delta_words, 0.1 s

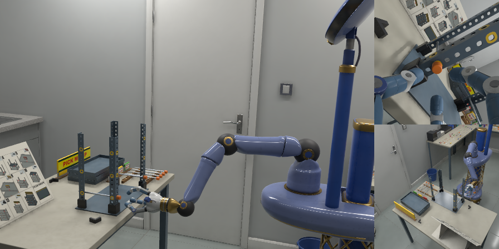R -222 662 1603, -95 2 32, 26 -50 82, 39, tips 0 -27 146, 24 14 147, -23 14 146. Base. Camera 738, 1 20 98, 100 -3 0

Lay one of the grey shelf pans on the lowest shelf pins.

R right 1 near 1t500500500i500500500m500500499 B500500500
